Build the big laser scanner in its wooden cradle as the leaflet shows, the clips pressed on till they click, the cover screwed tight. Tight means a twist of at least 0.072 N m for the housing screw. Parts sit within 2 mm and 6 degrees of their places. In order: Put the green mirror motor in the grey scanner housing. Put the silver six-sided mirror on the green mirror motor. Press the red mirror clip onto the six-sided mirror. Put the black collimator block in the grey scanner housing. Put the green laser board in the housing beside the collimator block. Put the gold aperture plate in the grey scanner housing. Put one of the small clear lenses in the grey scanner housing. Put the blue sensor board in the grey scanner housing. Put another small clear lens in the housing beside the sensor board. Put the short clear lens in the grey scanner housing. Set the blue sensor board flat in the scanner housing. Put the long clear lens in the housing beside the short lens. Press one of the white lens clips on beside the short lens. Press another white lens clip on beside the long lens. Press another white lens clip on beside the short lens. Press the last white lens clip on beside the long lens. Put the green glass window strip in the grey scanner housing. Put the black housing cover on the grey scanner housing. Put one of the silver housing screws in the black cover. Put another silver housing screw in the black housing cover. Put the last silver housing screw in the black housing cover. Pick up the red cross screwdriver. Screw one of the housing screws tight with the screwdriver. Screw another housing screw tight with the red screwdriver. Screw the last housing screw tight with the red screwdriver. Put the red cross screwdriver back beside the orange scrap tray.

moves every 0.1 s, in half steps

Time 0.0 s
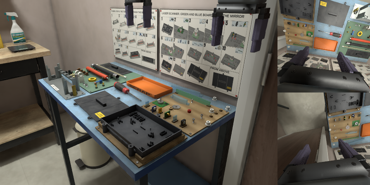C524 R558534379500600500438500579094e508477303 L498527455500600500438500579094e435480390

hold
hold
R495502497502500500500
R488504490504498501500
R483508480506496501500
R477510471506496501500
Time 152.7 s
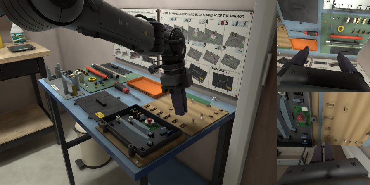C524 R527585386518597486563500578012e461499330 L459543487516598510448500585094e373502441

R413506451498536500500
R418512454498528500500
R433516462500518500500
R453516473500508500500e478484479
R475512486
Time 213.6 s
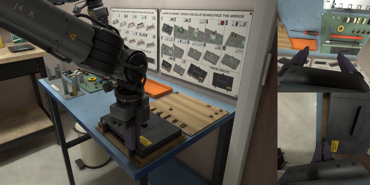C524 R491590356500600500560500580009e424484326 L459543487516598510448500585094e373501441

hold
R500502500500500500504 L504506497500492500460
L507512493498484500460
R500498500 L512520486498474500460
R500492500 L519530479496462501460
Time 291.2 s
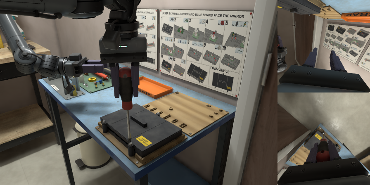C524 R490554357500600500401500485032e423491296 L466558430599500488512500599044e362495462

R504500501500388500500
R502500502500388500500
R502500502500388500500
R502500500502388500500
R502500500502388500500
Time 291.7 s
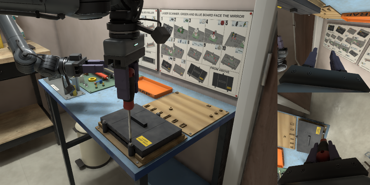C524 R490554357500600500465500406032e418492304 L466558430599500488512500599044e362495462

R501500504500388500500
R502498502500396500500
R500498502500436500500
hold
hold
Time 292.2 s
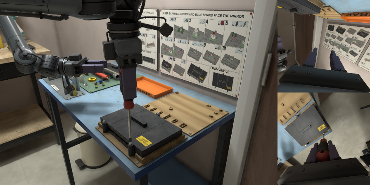C524 R491554358500600500525500403032e417492309 L466558430599500488512500599044e362495462

R500500500500500500500
hold
R500508500
R500512498500508500500
R500508498500546500500
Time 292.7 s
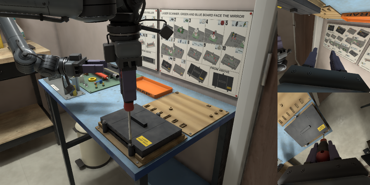C524 R491555358500600500519500402032e417492308 L466558430599500488512500599044e362494462

R499506496500590500500
R499506496500610500500
R497506494500614500500e517496457
R495506495500614500500e516496461
R495506497498614500500
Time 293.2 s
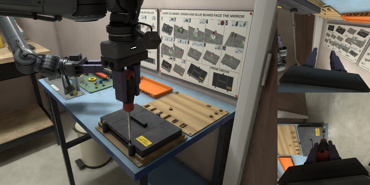C524 R490555357500600501426501433032e419491301 L466558430599500488512500599044e362495462

R494506499498614500500
R496506499498614502500
R496506499498614502500
R492506501498616500500
R493506497500612502500
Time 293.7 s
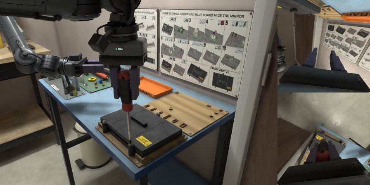C524 R489555357501600500406501533032e425491294 L466558430599500488512500599044e362495462

R494506499500614502500
R492506503498616502500
R496506503499614504500
R494506503500612502500
R494506503500614502500
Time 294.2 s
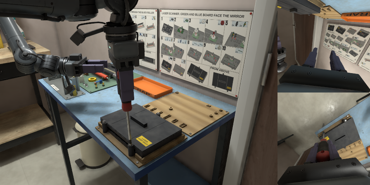C524 R489555358501600500483500599032e435492290 L467558430599500488512500599044e362495462

R497506505500614502500
R497506505500614502500
R500506500503614504500
R499506504500614502500e532510511
R499506504500616502500
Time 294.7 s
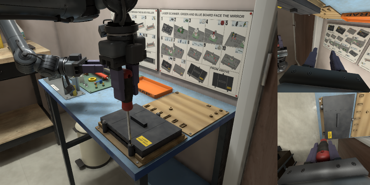C524 R490555358500600500578500562032e446494289 L466558430599500488512500599044e362495462

R500506502500606502500e512506510
R498498502500566500500
R496492503500516500500
R496490501500458502500
R496494499502412502500
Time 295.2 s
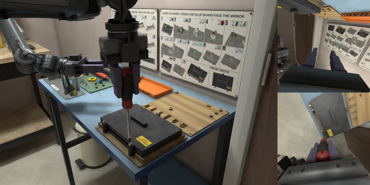C524 R489554358500600500587500549032e449494288 L466558430599500488512500599044e362494462

R495500497502392500500
R498500498500388500500
R502500498500388500500
R502500498500388500500
R498500498500388500500
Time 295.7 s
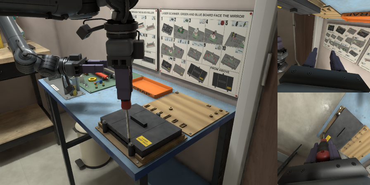C524 R489554358500600500489500599032e436493290 L466558430599500488512500599044e362494461

R499500494502388498500
R499500494502388500500
R499500496500388500500
R504498497500388498500e483498505
R502498498500388498500
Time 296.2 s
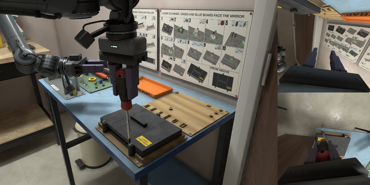C524 R489554357500600500412500548032e428491292 L466558430599500488512500599044e362495462

R502500498500388500500
R504500497500388500500
R504500501500388500500
R506500501500388500500
R504500501500388500500
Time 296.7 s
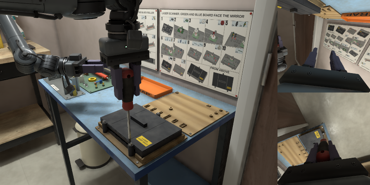C524 R490554357500600500416500446032e421491298 L466558430599500488512500599044e362495462

R503500504500388500500
R503500504500388500500
R503498504500388500500
R500498500502388500500
R500500500502396500500
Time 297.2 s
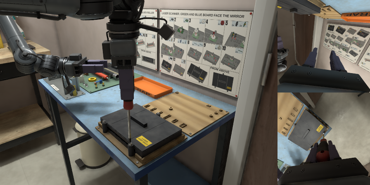C524 R490554357500600500507500400032e417492306 L466558430599500488512500599044e362495462

R501500504500436500500
R502500502
hold
R498500500500500500500
hold
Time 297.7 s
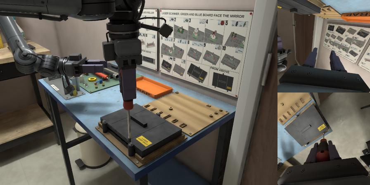C524 R490554358500600500526500403032e417492308 L466558430599500488512500599044e362495462

hold
R502506500
R502514500500508500500
R500512498500546500500
R500506498500590502500e506494475
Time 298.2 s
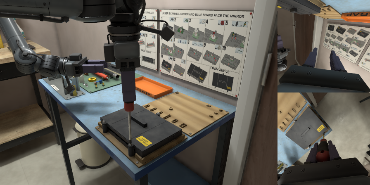C524 R491555357500600500502500400032e418492306 L466558430599500488512500599044e362495462

R496506499500610500500
R495506497500614500500
R493506495502614500500
R493506497500614500500
R495506497500614502500
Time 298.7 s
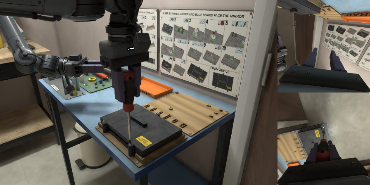C524 R490555357501600500413501450032e421491298 L466558430599500488512500599044e362494461

R494506501498614502500
R494506501498614502500
R494506499500614502500
R490506502500614500500
R492506501500614502500
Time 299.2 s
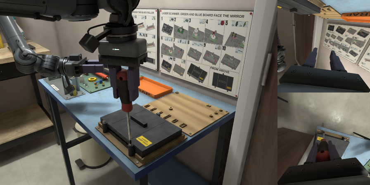C524 R489555357501600500415501552032e428491292 L466558430599500488512500599044e362494461

R492508503500612502500
R493508507498614502500
R497508505501614504500
R494508503502614502500
R497508507500614502500
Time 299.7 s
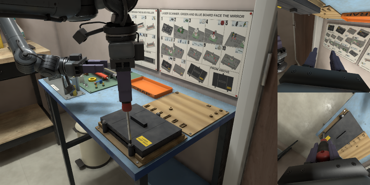C524 R489555358501600500505500600032e438493290 L466558430599500488512500599044e362494461

R497508507500614502500
R499508504502614502500e530512509
R497508505502614500500e524510510
R499508506500614500500e508508511
R500506502502606502500e488504512
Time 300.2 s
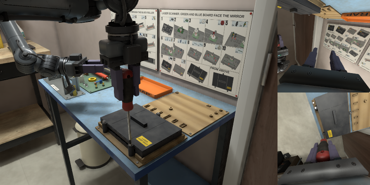C524 R490555359500600499590500544032e449495289 L467558430599500488512500599044e362494462

R498500502502566500500e487502506
R496494501502518500500
R496492503500458502500
R494494503500412502500
R496498499500392500500
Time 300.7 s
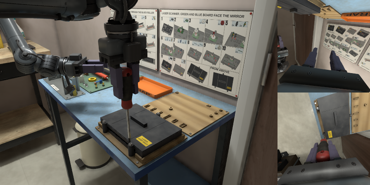C524 R489554359500600500575500566032e446494289 L466558430599500488512500599044e362494462

R495500495502388500500
R499500496502386500500
R500500498500388500500
R499500496500388498500
R501500496500388500500
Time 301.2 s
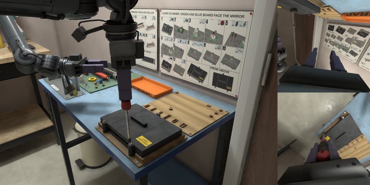C524 R489554358500600500478500598032e434492290 L466558430599500488512500599044e362494462

R499500496500388500500
R502498498500388500500
R504500497500388500500
R504500499500388500500e474498514
R502500500500388500500
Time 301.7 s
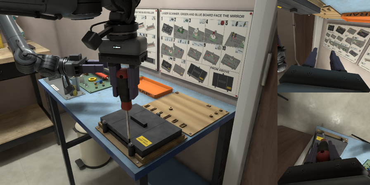C524 R489554357500600500404500528032e425491294 L466558430599500488512500599044e362494461

R503500495502388500500e476498518
R504500497502388500500
R502498500500388498500
R504498499500388498500
R504500501500388500500
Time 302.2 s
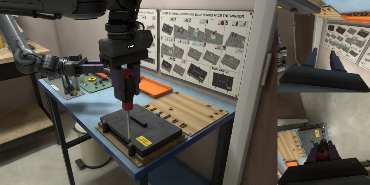C524 R490554357500600500430500429032e420491299 L466558430599500488512500599044e362495462

R503500506500388500500
R505500503500388500500
R502500502500390500500
R499500504500396500500
R500500502500434500500
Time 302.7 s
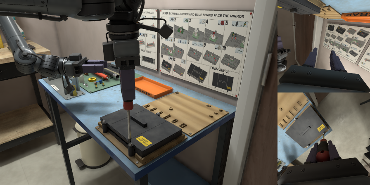C524 R490554358500600500522500402032e417492307 L466558430599500488512500599044e362495462

hold
hold
hold
R500506500500500500500
R502512500500508500500
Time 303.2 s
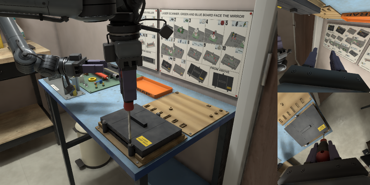C524 R491555358500600500524500403032e418493308 L466558430599500488512500599044e362494462

R500510498500546500500
R498508498500590500500
R497508496500610500500
R497508496500614500500
R495508497500614500500
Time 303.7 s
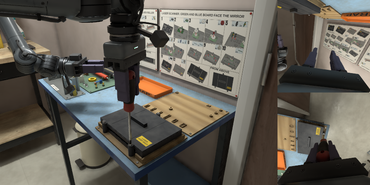C524 R491555357500600500442500418032e419492303 L466558430599500488512500599044e362495461

R495508497500614500500
R493508497500614500500
R491508497500616500500
R492508499500614500500
R494508499500614502500
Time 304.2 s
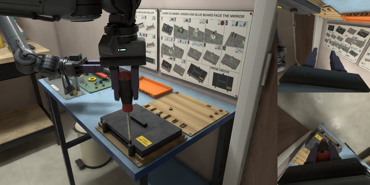C524 R490555357501600500401501512032e423491295 L466558430599500488512500599044e362495462

R492508501500614502500
R493508505498614502500
R496508503501614504500e528510498
R495508505500614502500e533510493
R495508505500614502500
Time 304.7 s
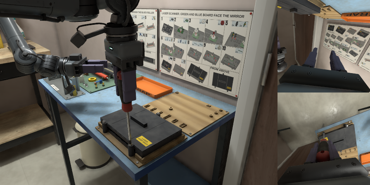C524 R489555357501600500463501593032e433492291 L466558430599500488512500599044e362495462

R494508503502614502500
R497508507500614502500
R497508507500614502500
R499508504502614502500
R497508505502614500500
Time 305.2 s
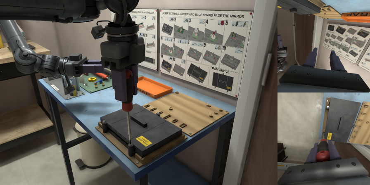C524 R490555358500600500564500577032e443494290 L466558430599500488512500599044e362495462

R497508505502616500500
R501506504502606502500e508508515
R501500504502566502500
R497494507500516500500
R494492503502458500500
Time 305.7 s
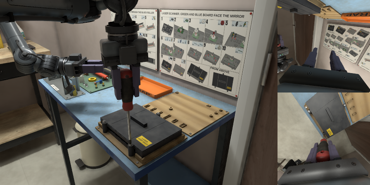C524 R490554359501600500591500541032e450495289 L467558430599500488512500599044e362495462

R494494501502412502500
R494500499500392502500
R499500496500388500500
R499498496500388500500
R495500497500388500500
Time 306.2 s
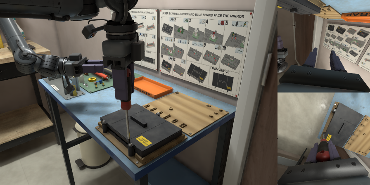C524 R489554358500600500521500598032e440494289 L466558430599500488512500599044e362495462

R499500494502388500500
R501500494502388500500
R497500496500388498500
R501500496500388498500
R505500495500388500500
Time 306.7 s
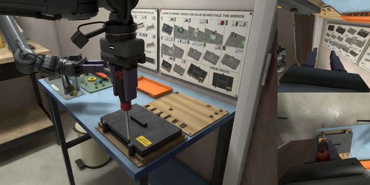C524 R489555357500600500424500565032e429491292 L466558430599500488512500599044e362495462

R502500500500388500500
R504498499500388500500
R506498497500388500500
R504500501500388500500
R502500502500388498500
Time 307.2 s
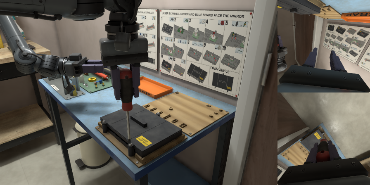C524 R490554357500600500406500465032e422491298 L466558430599500488512500599044e362495462

R506500501500388500500
R504500501500388500500
R502500502502388500500
R502500502500388500500e488504528
R501500506500388500500e494506525
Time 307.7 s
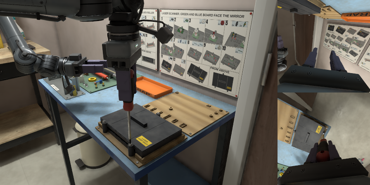C524 R491555357500600500486500401032e418492305 L466558430599500488512500599044e362495462

R503498506500396500500
R500500502500436500500
R500500502500478500500
R500500498
hold
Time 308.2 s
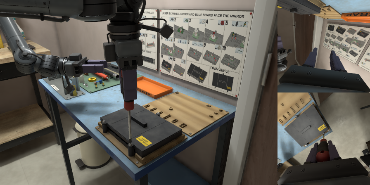C524 R491554358500600500525500403032e417493308 L466558430599500488512500599044e362495462

R500500500500500500500
R500506500
R500512498500506500500
R500510498500542500500
R502506498500580502500
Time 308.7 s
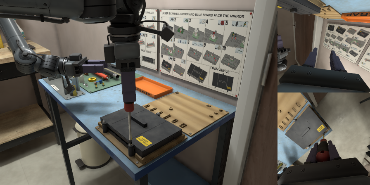C524 R491555357500600500505500400032e418493307 L466558430599500488512500599044e362495462

R497506496500596500500
R493506497500600498500
R495506493502600500500
R497506494500600502500
R496506499498600502500e522498470
